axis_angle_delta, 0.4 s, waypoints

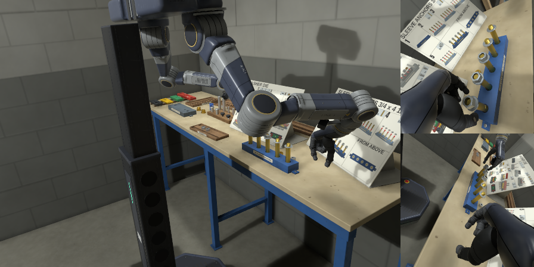R 376 -405 143, 0 0 -100, 14 99 0, 23, tips 16 20 124, 15 73 125, 7 43 74, -10 41 66, -21 39 60. L 437 53 124, 0 0 -100, -66 75 0, 26, tips 15 -18 124, 15 -76 126, 6 -44 74, -10 -40 66, -22 -39 60. Base. Camera -357 -979 595, 43 83 -35, 87 -48 -8

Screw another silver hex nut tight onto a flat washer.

right position: 0.0 0.0 0.0; rotation: -0.92 -0.38 -0.09 0.1; gripper: 2.3; thumb: 0.0 0.0 0.0; index: 0.0 0.0 0.0; middle: 0.0 0.0 0.0; ring: 0.0 0.0 0.0; little: 0.0 0.0 0.0
left position: 0.2 0.0 0.0; rotation: 0.01 -0.01 1.00 42.2; gripper: 2.5; thumb: 0.0 -0.1 0.0; index: 0.0 0.2 0.0; middle: 0.0 0.0 0.0; ring: 0.0 0.0 0.0; little: 0.0 0.0 0.0
base: 0.0 0.0 0.0
